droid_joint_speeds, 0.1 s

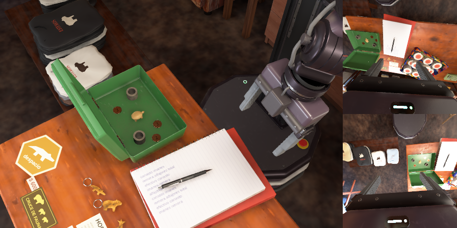R joints -40 146 58 100 -83 39 147, 475 -187 447, 0 0 -100, 0 100 0, 110. L joints -15 113 17 117 -63 17 131, 458 345 339, 25 -13 -96, 3 99 -13, 91. Torso joints 796. Camera 798 576 966, -29 -46 -84, -84 54 0

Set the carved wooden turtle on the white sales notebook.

[0.00, 0.00, -0.01, -0.02, 0.00, 0.00, -0.02, 0.00, 0.42, -0.58, -0.35, 0.25, -0.09, -0.43, -0.16, 0.17, -0.001]
